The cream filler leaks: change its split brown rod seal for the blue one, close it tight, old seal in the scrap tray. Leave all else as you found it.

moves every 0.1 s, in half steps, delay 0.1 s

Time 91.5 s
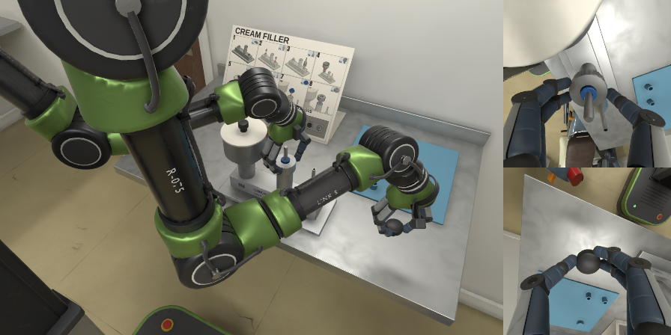C545 R571660363499600500400499505026t500478645i512517646m488523646e477615325 L515651405500600500582500558049t500536645i512469646m488472646e416606382

L500498500502342500500
L502496500502332499500i500497500m500498500
L502496500504338499500i500498500m500498500
L500496502504378499500t500499500m500496500
L498496501504426501500m500497500
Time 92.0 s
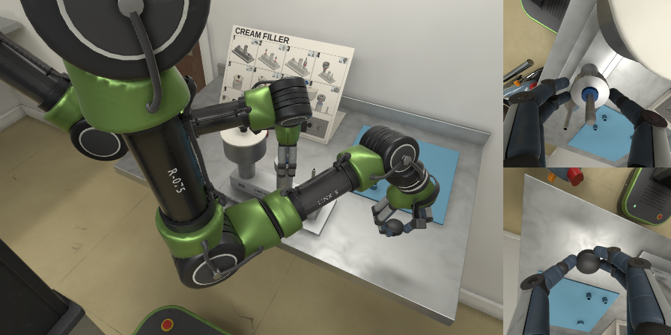C545 R572660363499600500400499505026t500478645i512517646m488523646e477615326 L516651405500600499496501600054t500539645i512466646m488469646e428599380

hold
hold
hold
hold
Lt500496501i500504501m500503501
L499498498500510500500t500495501m500504501
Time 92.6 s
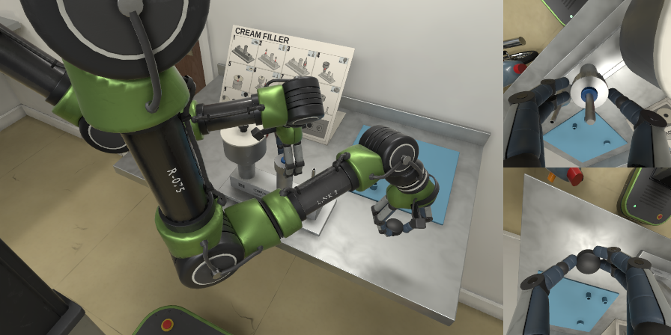C545 R571660363499600500400499505026t500478645i512517646m488523646e477615325 L516651405500600500474500596055t500538645i512466646m488467646e434595380

L497498497500550500500t500500501i500505500m500504500
L497498497500600500500t500498500i500502500m500501500
L495498497500640500500t500489497i500507498m500507498
L496498499500660498500t500478494i500514496m500514496
L496496499500668498500t500472491i500519494m500519494
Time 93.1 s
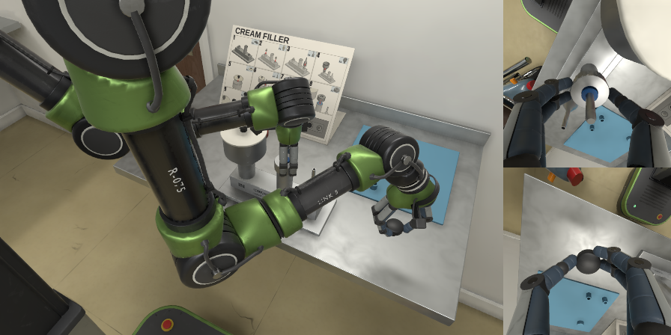C545 R572660363499600500400499504026t500478645i512517646m488523646e477615326 L516651405499600499511501599048t500536646i512471647m488471646e428599380

L498496500501662496500t500479495i500514496m500512497
L500494500501620494500t500494499i500505499m500504499
L500494502501564494500t500502500i500499500m500499500
L500496500501482496500t500504500i500498500m500498500
L500496500500412498500t500505500i500498500m500497500
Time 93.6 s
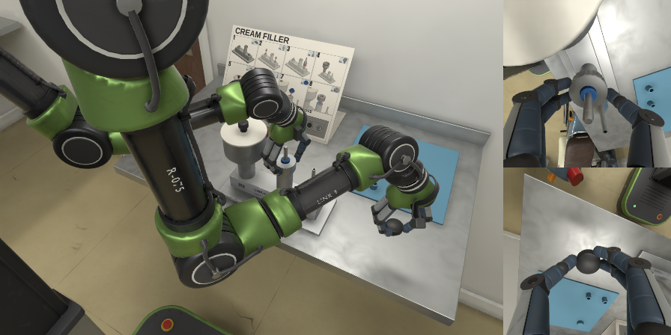C545 R571660363499600500400499505026t500478645i512517646m488523646e477615325 L515651405499600500585501552047t500534645i512469646m488472646e416605382

L500498500500364500500
L500498500502340500500t500500501i500497500m500497500
L500498502504332499500t500498501i500497500m500495501
L500496502504336499500t500496501i500504500m500503501
L497496503506378500500t500500501
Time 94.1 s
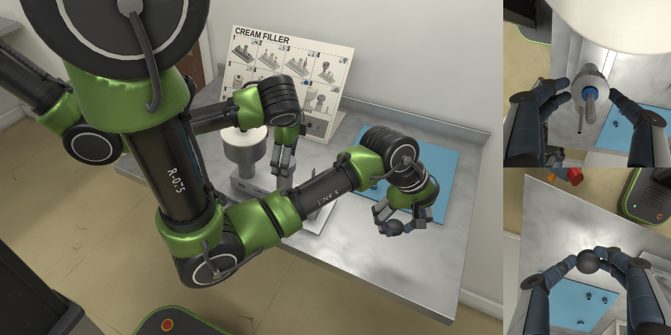C545 R572660363499600500400499505026t500478645i512517646m488523646e477615326 L516651405499600498527502596054t500538645i512466646m488468646e425601380

L496496501504436501500t500501500
L494496499502518500500t500497499i500501500m500501500
L494496499500588500500t500487497i500507498m500507498
L496498499500636500500t500477494i500515496m500515496
L496498499500658500500t500471491i500519494m500519494
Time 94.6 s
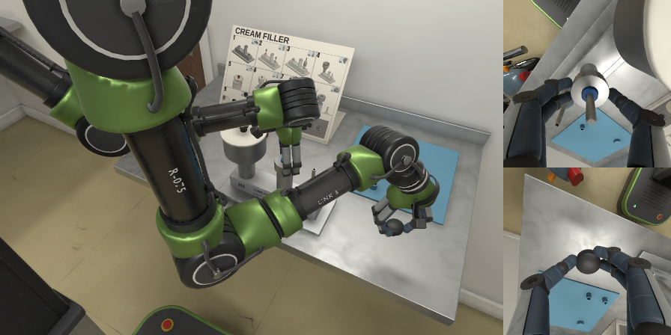C545 R572660363499600500400499504026t500478645i512517646m488523646e477615325 L516651405500600500493500600048t500537645i512471646m488473646e430597380

L496496499502668499500
L498496500503662497500t500479495i500515496m500514496
L500494500503622495500t500493499i500505499m500505499
L500494500501566494500t500501500i500499500m500499500
L500496500501484496500t500503500i500498500m500498500
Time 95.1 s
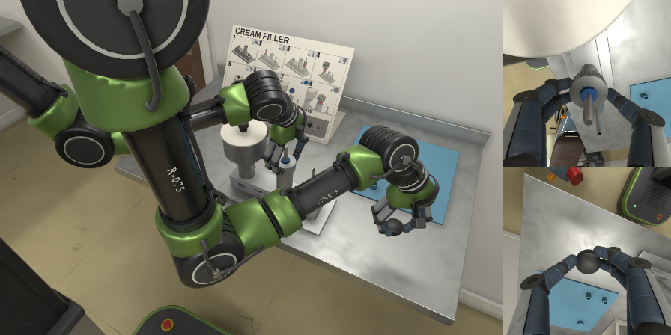C545 R571660363499600500400499504026t500478645i512517646m488523646e477615326 L515651405498600500580502559045t500534644i512471646m488474646e417605381

L500498500500414498500t500504500i500498500m500498500
L500498500500364500500
L500498500502340499500t500501500m500499500
L500496502504332499500t500499500i500497500m500495500
L500494502504336499500t500496501i500504500m500502500
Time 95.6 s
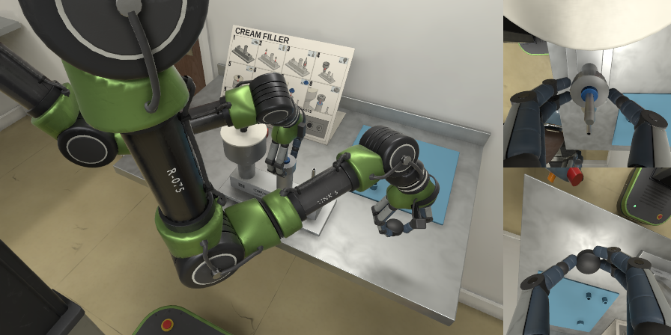C545 R572660363499600500400499505026t500478645i512517646m488523646e477615326 L515651405499600498548502588052t500538644i512468646m488471646e422603380

L497494503504378501500t500498501i500502500m500502500
L496494501504434501500t500489499i500508499m500509499
L494498499502518500500t500480495i500514497m500515496
L497498497502588500500t500473492i500519495m500519494
L497498497500636500500
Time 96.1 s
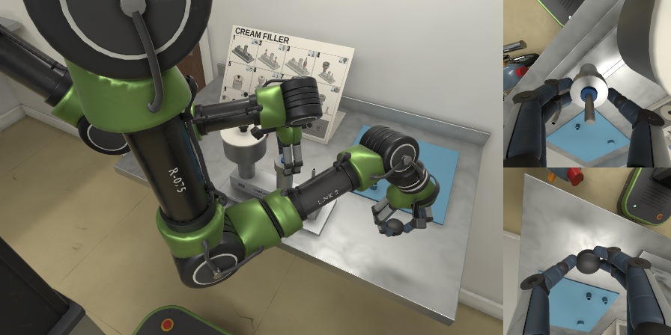C545 R572660363499600500400499505026t500478645i512517646m488523646e477615325 L516651405500600500480500598045t500535645i512472646m488474646e432596380

L497496497502660500500t500473492i500521494m500520494
L496496499502670499500
L498496500503664497500t500479495i500516496m500515496
L500494500501622494500t500493499i500505499m500505499
L500494500501566494500t500501500i500499500m500499500
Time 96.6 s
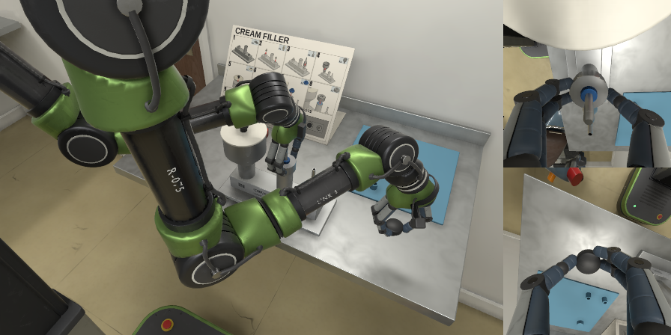C545 R571660363499600500400499504026t500478645i512517646m488523646e477615325 L515651405498600499568502573044t500534645i512472646m488474646e419604381

L500496500501484496500t500502500i500498500m500498500
L500498500500414498500t500504500i500498500m500498500
L500498498500366500500m500498500
L500498498502342499500t500502500
L500496500504332499500
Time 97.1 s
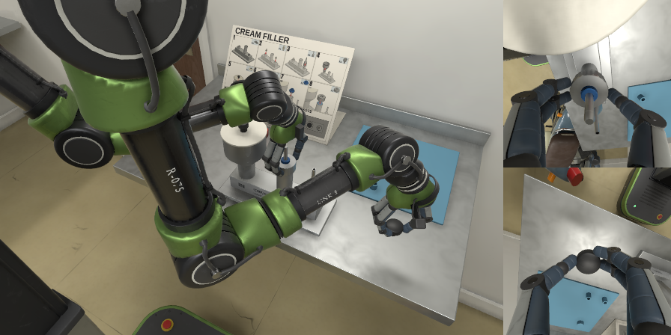C545 R571660363499600500400499505026t500478645i512517646m488523646e477615326 L515651405499600499565502576051t500538645i512469646m488471646e419604381

L500496502504338499500t500496500i500504500m500502500
L497496503504378501500t500496500i500502500
L497496503504436501500t500487499i500508499m500508499
L496496499502518500500t500479495i500514496m500515496
L495496497502586500500t500473492i500519494m500518494
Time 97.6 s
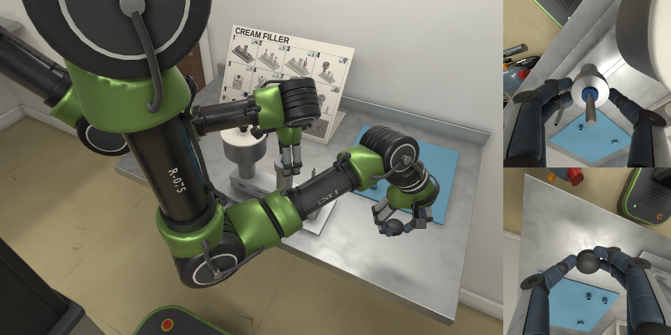C545 R572660363499600500400499505026t500478645i512517646m488523646e477615325 L516651405500600500480500598048t500537645i512471646m488473646e432596380

L495496497500636500500
L495494497500660500500t500473492i500521494m500519494
L497494497500670498500
L498494500503664497500t500479495i500516496m500515496
L500494500503622495500t500493499i500505499m500505499
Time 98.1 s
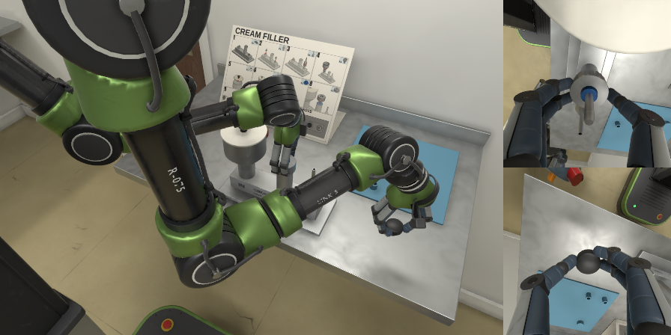C545 R571660363499600500400499504026t500478645i512517646m488523646e477615325 L516651405498600499551502586044t500534644i512472646m488475645e422603380

L500494502503566495500t500501500i500499500m500499500
L501496502501484496500t500502500i500498500m500498500
L501498502500416498500t500504500i500498500m500498500
L500498502500366498500
L500498500502342499500i500499499m500499499
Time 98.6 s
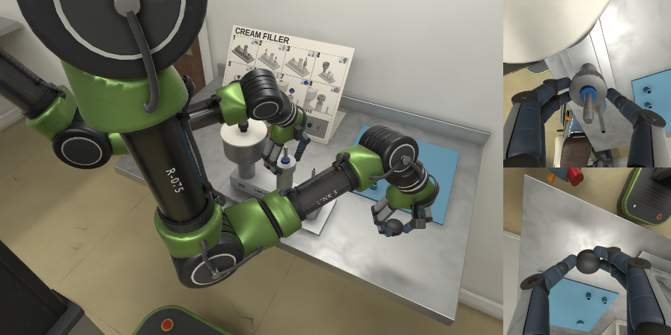C545 R571660362499600500400499505026t500478645i512517646m488523646e477615325 L515651405499600500578501563049t500536645i512469647m488471646e417605381

L500496500502332499500t500499500i500497500m500496500
L500496502504338499500t500496501i500504500m500501501
L497494503504378501500t500490501
L498496501504436501500t500500501
L496496499502518500500t500498500i500501500m500501500
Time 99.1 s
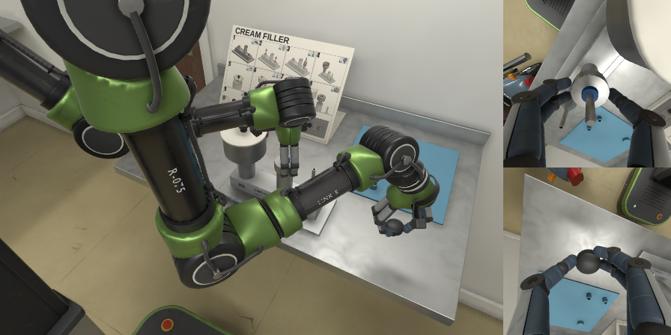C545 R572660363499600500400499505026t500478645i512517646m488523646e477615325 L516651405500600499488501599049t500536646i512470646m488471647e431597380

L497496497502586500500t500488497i500508498m500508498
L494496499500634500500t500476493i500516496m500516495
L494496499500658500500t500473491i500519494m500518494
L494496499500668498500t500472491i500522494m500519494
L496496501503664497500t500479494i500517496m500515496
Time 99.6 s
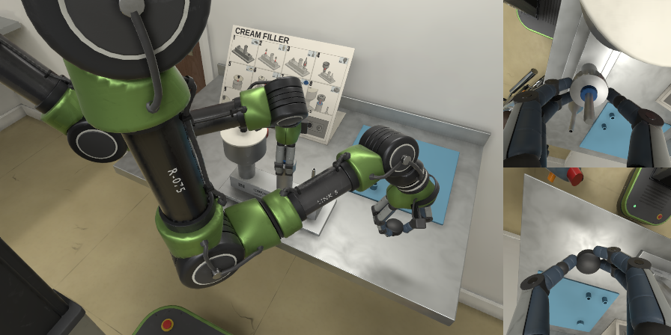C545 R571660363499600500400499504026t500478645i512517646m488523646e477615325 L516651405499600499531502595044t500534645i512471646m488474646e425601380

L496494501503622495500t500493499i500506499m500505499
L497496503503566495500t500501500i500499500m500499500
L500496502501484496500t500503500i500498500m500498500
L500498502500414498500t500504500i500497500m500497500
L500498500500366498500
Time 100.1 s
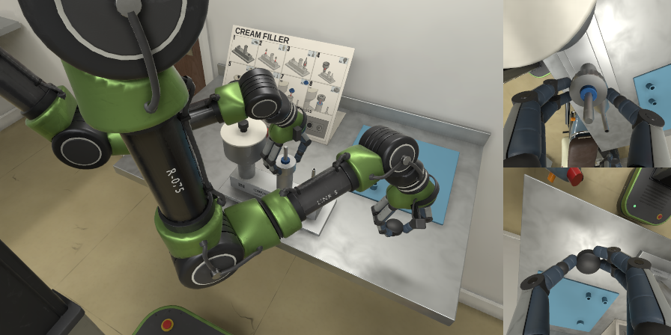C545 R571659362499600500400499505026t500478645i512517646m488523646e477615325 L515651405499600500585500553048t500535645i512469647m488472646e416606382

L502498500502342499500
L502496500502332499500i500498500m500498500
L500496500504336499500t500499500i500498500m500495500
L498494501504378501500i500498500
L496496501504426501500m500497500
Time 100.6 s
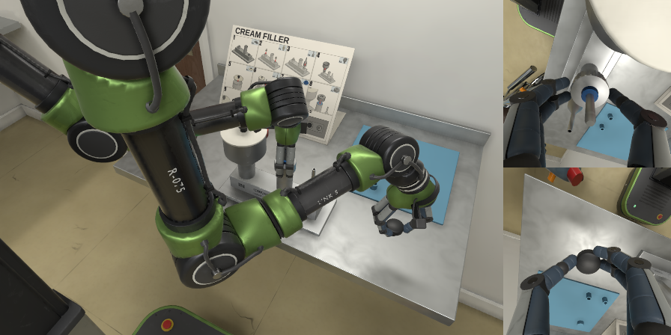C545 R572660363499600500400499505026t500478645i512517646m488523646e477615326 L516652405500600499506501600054t500538645i512466647m488468646e428599380

L496496501
hold
Lt500499500
hold
Lt500496501i500504500m500504500
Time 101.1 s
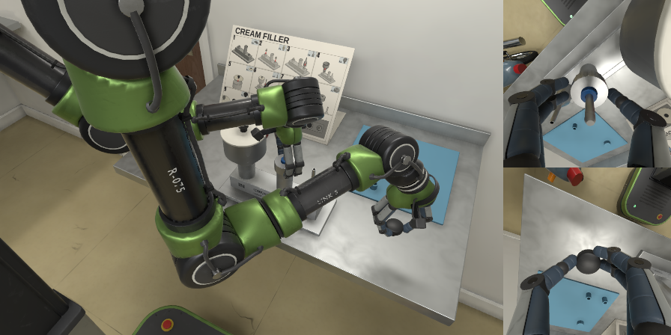C545 R571660363499600500400499505026t500478645i512517646m488523646e477615325 L516651405500600500474500597055t500538645i512465646m488466646e434595380

Lt500500501i500505500m500505500
L499498498500510500500i500505500
L497498497500550500500i500505500m500504500
L497500497500598500500t500492498i500504499m500503499
L496500499500638500500t500482496i500510498m500510498
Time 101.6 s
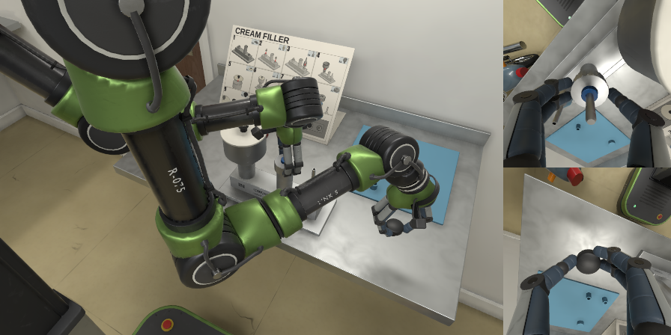C545 R572660363499600500400499505026t500478645i512517646m488523646e477615325 L516651405499600500485500599050t500538646i512471647m488471646e433595380

L496498499500660498500t500473492i500517495m500516495
L496498499500668498500t500473491i500519494m500516495
L499496498501662496500t500480495i500515496m500512497
L500496498501620494500t500494499i500505499m500504499
L500494498501564494500t500502500i500499500m500499500
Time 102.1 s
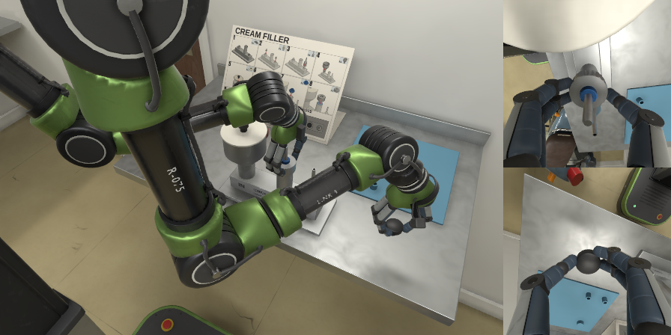C545 R571660363499600500400499504026t500478645i512517646m488523646e477615326 L515652405498600499576502565044t500533644i512471646m488473646e419604381

L500496500501482496500t500503500i500498500m500498500
L498496500500414498500t500504500i500498500m500497500
L498498500500366500500m500498500
L500498500502342500500
L500496502504332499500
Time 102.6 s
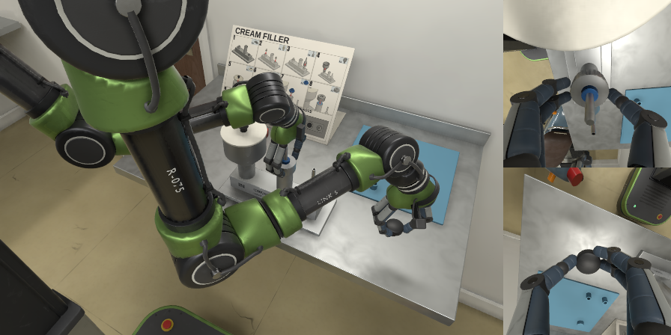C545 R572660363499600500400499505026t500478645i512517646m488523646e477615326 L515652405499600499557502582052t500538644i512468646m488470646e419604381

L499496504504336499500t500500501i500504500m500503501
L497494503504378499500t500500501i500505500
L497494503504430501500i500500501m500499501
L498496501504484501500t500491499i500504499m500504499
L498498501501520502500t500481496i500511497m500511497
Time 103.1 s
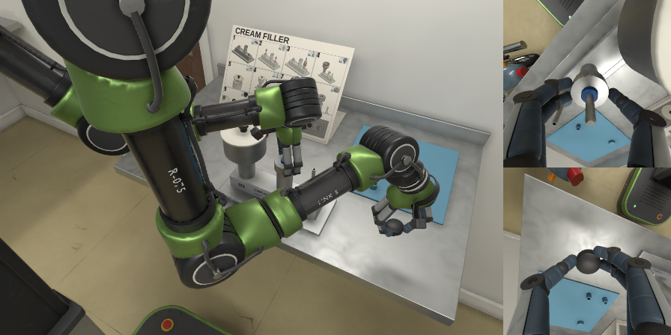C545 R572660363499600500400499505026t500478645i512517646m488523646e477615325 L516651405500600500478500597051t500538645i512470647m488471647e432596380

L498498500500542500500t500473492i500520494m500519494
L499496498500552500500t500474492i500521494m500519494
L499496498500556500500t500474492i500522494m500520494
L499496498500558500500
L499496498500558498500
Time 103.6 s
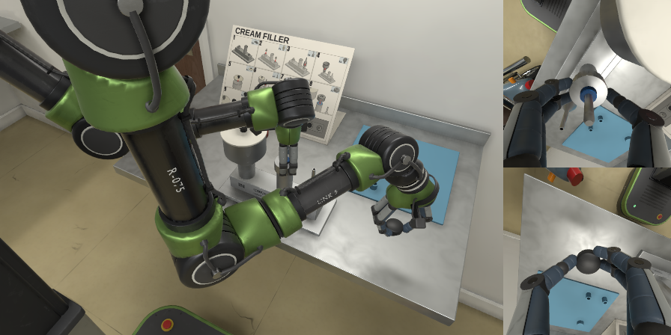C545 R571660363499600500400499504026t500478645i512517646m488523646e477615325 L516651405499600500504500600044t500533644i512472646m488474646e429598380

L499496498500558498500
L499498498500558498500
L499498498500556498500
L500498498500556498500
L500498498500556498500
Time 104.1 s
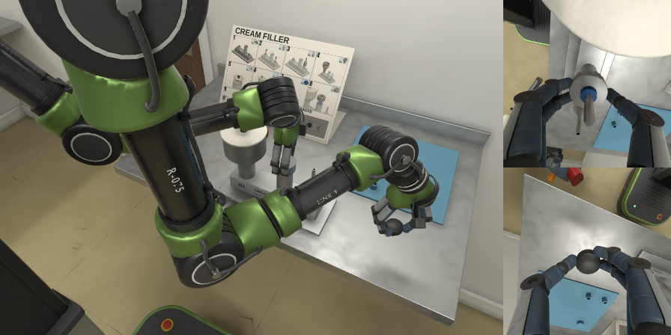C545 R571660363499600500400499505026t500478645i512517646m488523646e477615326 L516651405499600500540500591044t500533644i512472646m488474646e423602380

L500496500500558498500
L500496500500558498500
L500496498500558498500
L500496498500558498500
L500496498500556498500
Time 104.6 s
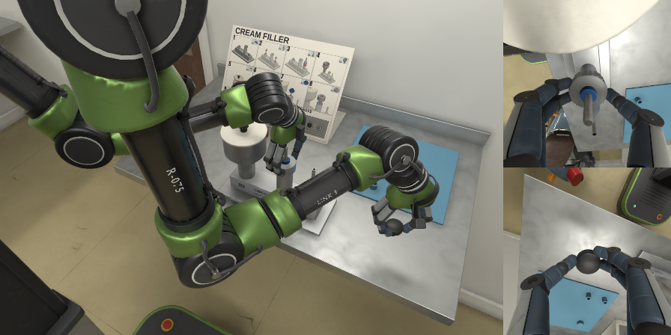C545 R571660363499600500400499505026t500478645i512517646m488523646e477615326 L515651405499600500571500570044t500533644i512471646m488473646e418604381

L500496500500554498500
L500496500500540498500
Lt500475493i500523493m500521494
hold
hold
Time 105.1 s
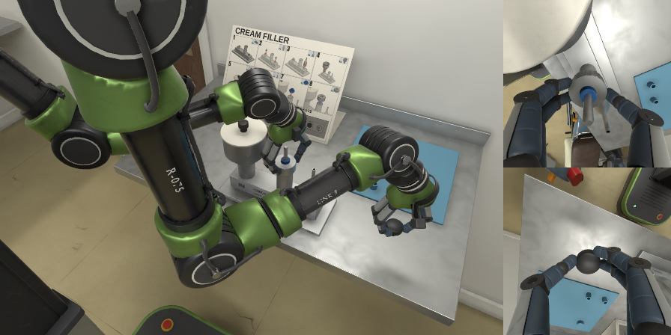C545 R571660363499600500400499505026t500478645i512517646m488523646e477615326 L515651405499600501588500548044t500533644i512471647m488473646e416606382

hold
hold
L498498500500500500500
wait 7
Lt500477493
Lt500489498i500511498m500510498
L500496498500490498500t500501500i500500501m500500501
L500498498500450498500t500502500i500498500m500498500
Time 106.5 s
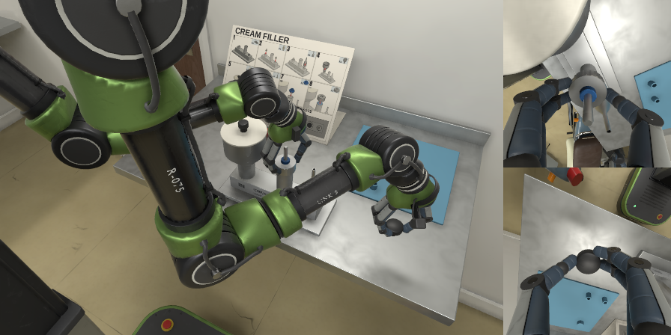C545 R571660363499600500400499505026t500478645i512517646m488523646e477615326 L515651405499600501588500547045t500533645i512470647m488472646e415606382

L500498498500402498500t500503500i500498500m500498500
L500500498500360498500t500503500i500497499m500497499
L500500498500340498500
L500498500502330499500
Rt500517494i500494498m500480492 L498498501504336501500t500500501i500505500m500504500
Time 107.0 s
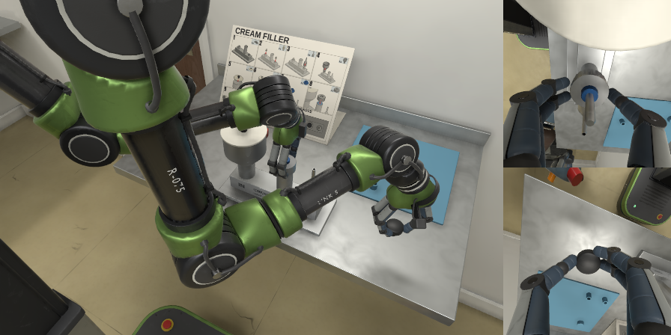C545 R572660363499600500400499505026t500478645i512517646m488523646e477615326 L516652405500600499538501592053t500537645i512466647m488468646e422603380

L495496503504378501500t500500501i500505500
L496494501504430501500i500505500
L496494501502484500500t500497500i500501500m500501500
L496494501502520500500t500487498i500508499m500507499
L496496501500542500500t500477494i500515496m500514496
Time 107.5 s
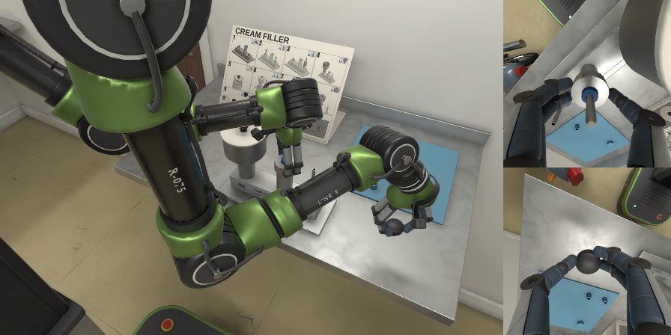C545 R572660363499600500400499505026t500478645i512517645m488523646e477615325 L516651405500600500478500598049t500537646i512471647m488472646e433595380

L496496499500552500500t500472491i500520494m500520494
L498496500500556500500t500474492i500520494
L499496498502558500500t500473492i500522493m500521493
L499496498502558499500
L499496498502558499500
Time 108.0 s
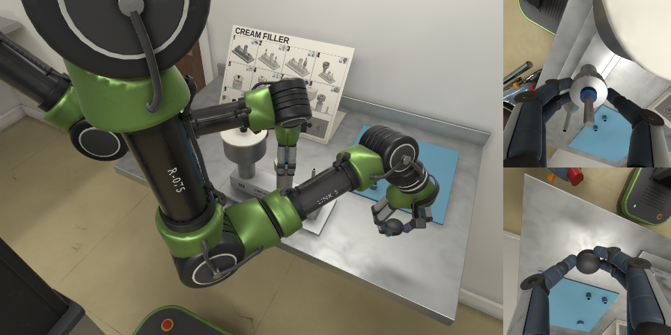C545 R571660363499600500400499504026t500478645i512517645m488523646e477615325 L515652405499600500511500599044t500534645i512472646m488474646e428599380

L500496498500558498500
L500496500500558498500
L500496500500558498500
L500496500500558498500
L500496500500558498500
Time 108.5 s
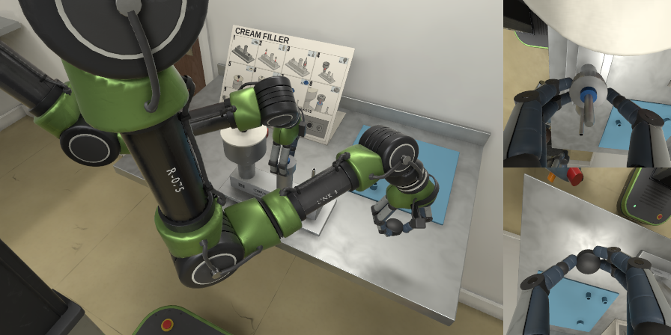C545 R571660363499600500400499504026t500478645i512517645m488523646e477615326 L515652405499600500547500588044t500533645i512472646m488474646e422602380

L500496500500556498500
L500496500500546498500
L500496500500538498500
L496498499500490500500
hold
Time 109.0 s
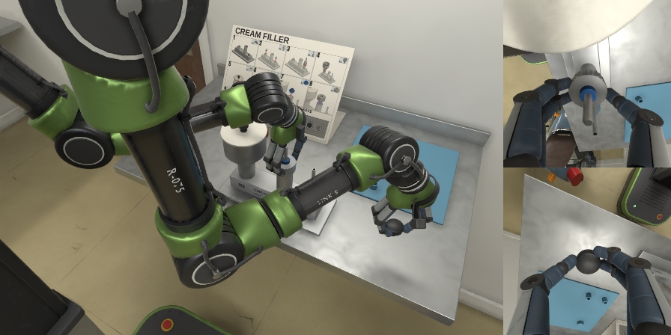C545 R572660363499600500400499505026t500478645i512517645m488523646e477615326 L516652405500600500571500571044t500533645i512471646m488474646e418605381

hold
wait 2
L496498499500500500500t500484497i500515497m500513497
L496496499t500497500i500503500m500502500
L496476499t500501500i500499500m500499500
L496452499500496500500t500502500i500498500m500498500
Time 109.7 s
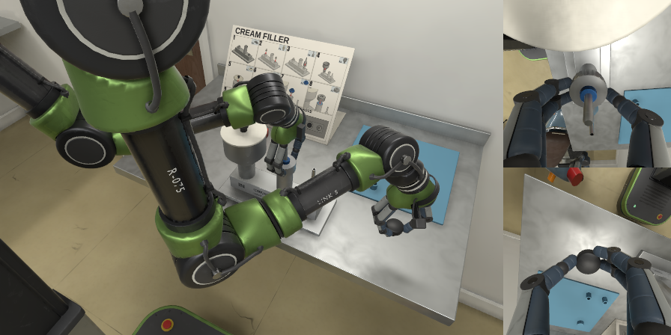C545 R572660363499600500400499505026t500478645i512517645m488523646e477615326 L515651405499600500564501577045t500534645i512471647m488473646e419604381

L496428499500482500500t500503500i500496500m500497500
L496416499500466498500t500505500i500492500m500492500
L496414499500454500500t500506500i500490500m500489500
L500414502502450500500t500504500i500493500
L499416512502458500500m500494500
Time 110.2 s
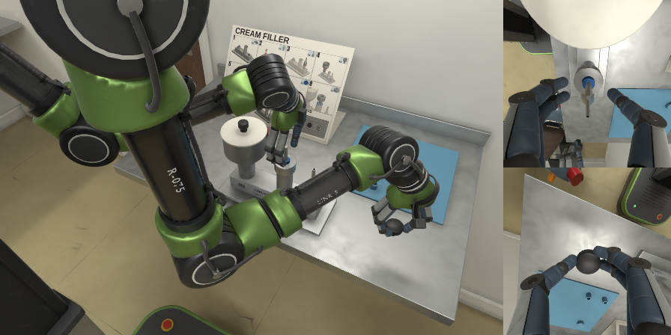C545 R571660363499600500400499505026t500478645i512517645m488523646e477615325 L515640405500600500553500584059t500540645i512463647m488465647e422603381

R496496501 L499420531502470500500t500497500i500503499m500501500
R480484514500494500500 L496434565500478500500t500493500i500505500m500506500
R458466529500488500500 L495450602500484500500t500497500i500503500m500503500
R427444552500480500500 L493472634500486500500t500491499i500507499m500507499
R406426571500472500500 L490490654500486500500t500501500i500499500m500499500
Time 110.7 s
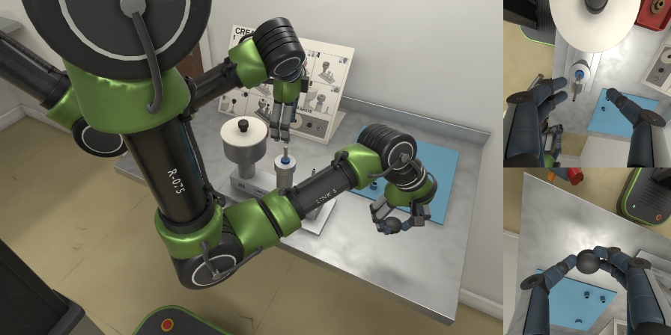C545 R570658364499600500400499502026t500478645i512517645m488523646e476615325 L516626413500600500534500594056t500537645i512463647m488464647e428598383

R392414584500466500500 L490508662500486500500
R386410591500462500500t500519493i500492498m500478492 L490520662502488500500
R380410594502460500500t500522491i500490497m500476491 L491526659502488499500i500499500
R375412595501458502500t500524490i500488496m500474490 L493526651502490499500
R371412594501456502500 L496522633502490499500
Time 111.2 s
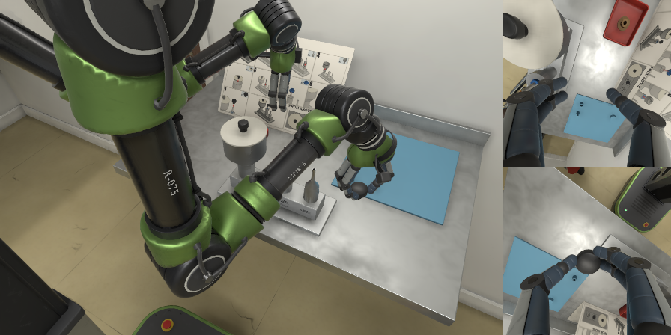C545 R551643379500600500402500482025t500478645i512517646m488523646e471615322 L514628442499600500526501597057t500537645i512463647m488463646e432593396

R371412596500454502500t500524490 L498518609500492498500
R369414595500452502500 L499510572500494498500
R372424592500452502500 L499504539
R387448581501456502500
R407476567501464502500
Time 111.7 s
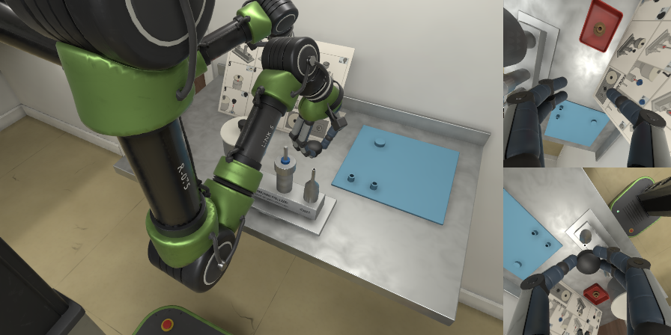C545 R527628397500600499411500454025t500478645i512517646m488523646e474615324 L514631462499600500521501598057t500538645i512463647m488463646e435588406

R437508544501476502500
R465526524
R483528510t500521491i500491496m500476490
Rt500516494i500495498m500480492
hold
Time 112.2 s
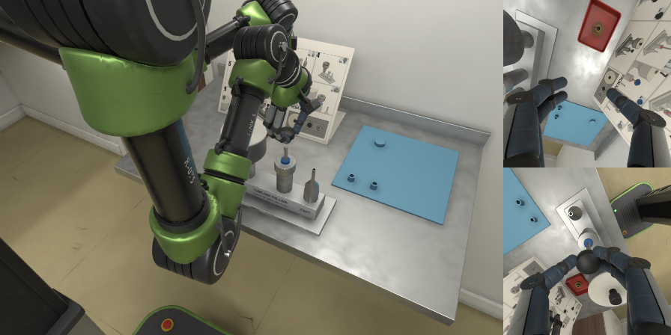C545 R515628406500600500420499440025t500478645i512517645m488523646e474615325 L514631463500600500521500598057t500538645i512463647m488463646e435587406

hold
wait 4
L496498501
hold
hold
R499500498 L496498499
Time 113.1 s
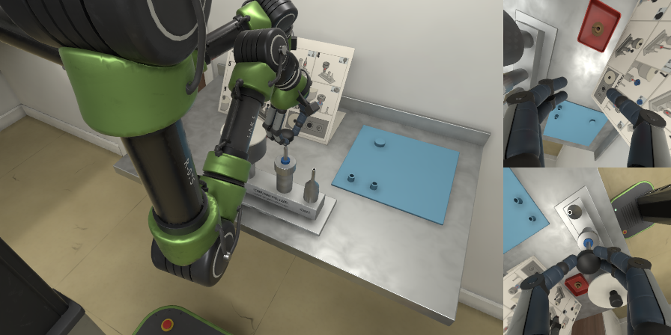C545 R515629406499600500420499440025t500478645i512517645m488524646e474615325 L514631463500600500521500598057t500538645i512463647m488463646e434587406

R500504494
R502508492
R502512492
R500514494
R497514495
R497514497
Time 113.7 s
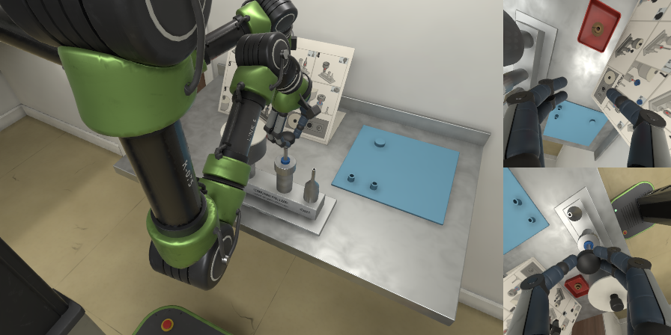C545 R516630405499600500420499440025t500478645i512517645m488524646e473615323 L514631463500600500521500598057t500538645i512463647m488463646e434588406

R497514497
R496514499
R494514499
R494514499
R496514499
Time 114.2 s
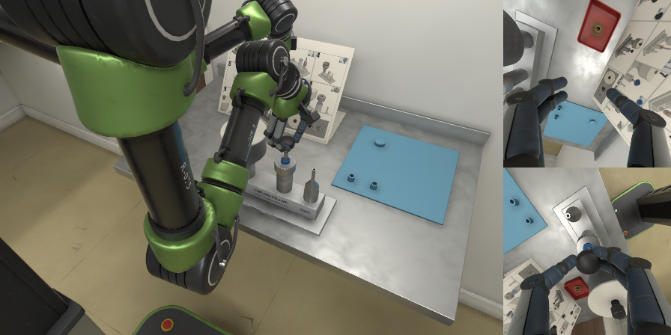C545 R516633405499600500420499440025t500478645i512517645m488524646e473615322 L514631463500600500521500598057t500538645i512463647m488463646e434588406

R498512500
Rt500517494i500493498m500479493
Rt500520493i500491497m500477492
R499510498t500522491i500489496m500475490
Rt500523490i500488496m500474490
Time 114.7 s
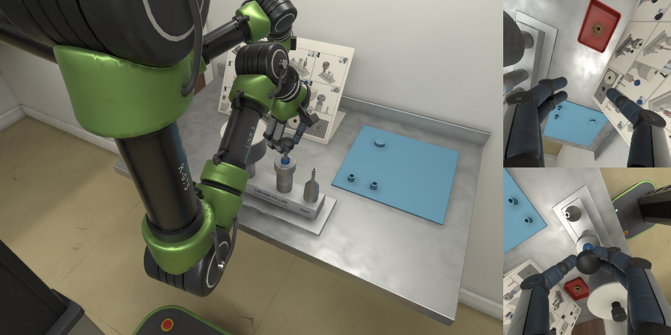C545 R516634405499600500420500440025t500479645i512517645m488524645e472615321 L514631463500600500521500598057t500538645i512463647m488463646e434587406

Ri500489496
R497508497
R498498500500500500500
hold
hold
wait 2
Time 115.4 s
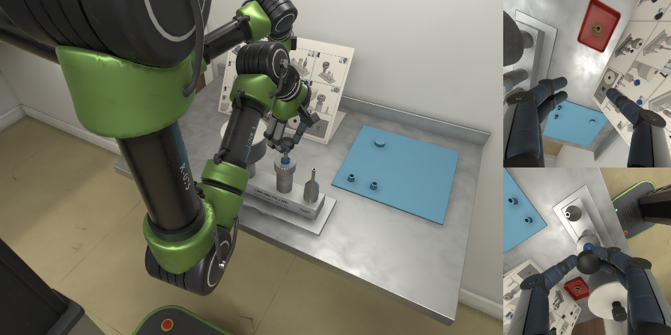C545 R516634405499600500420499440024t500479645i512517645m488524645e472615322 L514631463500600500521500598057t500538645i512463647m488463646e435587406

hold
R496498499
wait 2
R498498500
R498500500t500514495i500493498m500484495
R499506498t500502500i500499500m500497500
R497510497t500499500i500501500m500501500
Rt500498500i500502500m500502500
R497500497t500497500i500503500m500503500
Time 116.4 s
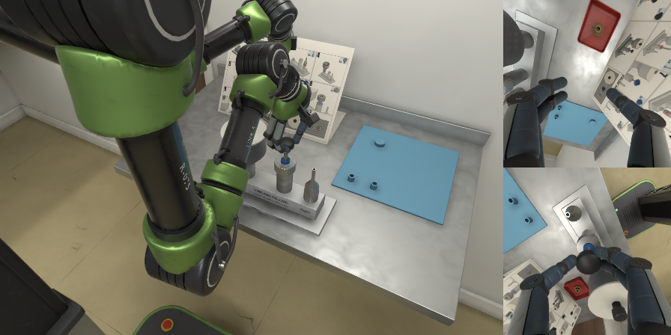C545 R516634405499600501420500440027t500477645i512518645m488525646e472615321 L514631463500600500521500598057t500538645i512463647m488463646e434587406

R499472498t500494500i500509501m500506500
R499442498t500485500i500517501m500514500
R499416498500502500500t500487500m500510500
R507408489500508500500t500492500m500505500
R523412473498522500500i500505500
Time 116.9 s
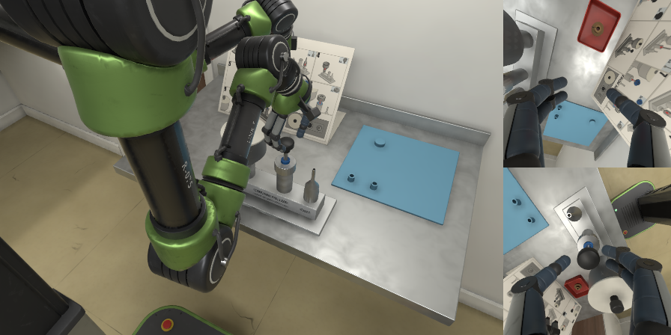C545 R516629405499600501420500440053t500464645i512532646m488537646e473615323 L514631463500600500521500598057t500538645i512463647m488463646e434587406

R548432448498540500500
R578462419498564500500
R600490395500582500500
R614512382498592500500m500500501
R612522384498590500500
